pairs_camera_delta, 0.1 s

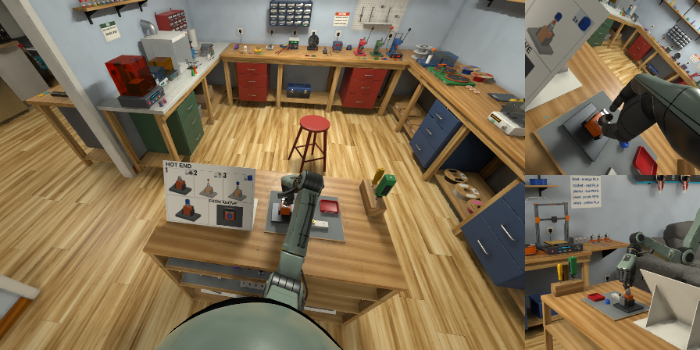R 110 104 920, -1 71 71, -22 -69 69, 18, tips 19 30 149, 20 82 150, 8 52 90, -13 49 79. Base. Camera 865, 0 -70 -71

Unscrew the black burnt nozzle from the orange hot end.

position x=+0 y=+1 z=+1 rotation rx=+0.0 ry=+12.8 rz=+12.2 thumb thumb_x=+1 thumb_y=+1 thumb_z=+0 index index_x=+0 index_y=-1 index_z=+0 middle middle_x=+0 middle_y=+0 middle_z=+0 ring ring_x=+0 ring_y=+0 ring_z=+0
